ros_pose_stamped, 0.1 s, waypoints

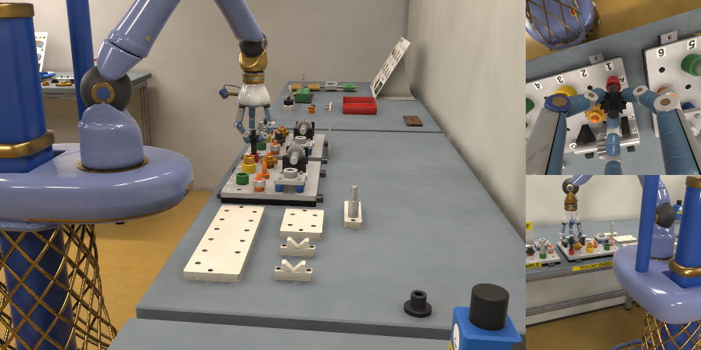R 339 305 83, -1 0 -100, 71 71 0, 25, tips 0 -20 146, 18 10 146, -18 10 145. Base. Camera 578 -1182 446, -14 94 -30, 99 14 -1
pose: {position: {x: 0.3390, y: 0.3049, z: 0.0831}, orientation: {x: -0.382, y: -0.924, z: 0.000, w: 0.004}}
gripper: {position: 0.0247}
thumb: {thumb_x: 0.0000, thumb_y: -0.0204, thumb_z: 0.1462}
index: {index_x: 0.0179, index_y: 0.0096, index_z: 0.1455}
middle: {middle_x: -0.0178, middle_y: 0.0097, middle_z: 0.1454}
base: {forward: 0.0000, left: 0.0000, turn_left: 0.000}

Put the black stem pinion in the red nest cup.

pose: {position: {x: 0.3388, y: 0.3046, z: 0.0825}, orientation: {x: -0.385, y: -0.923, z: 0.001, w: 0.000}}
gripper: {position: 0.0106}
thumb: {thumb_x: 0.0000, thumb_y: -0.0029, thumb_z: 0.1376}
index: {index_x: 0.0000, index_y: -0.0032, index_z: 0.1348}
middle: {middle_x: 0.0006, middle_y: -0.0019, middle_z: 0.1346}
base: {forward: -0.0002, left: 0.0001, turn_left: 0.000}
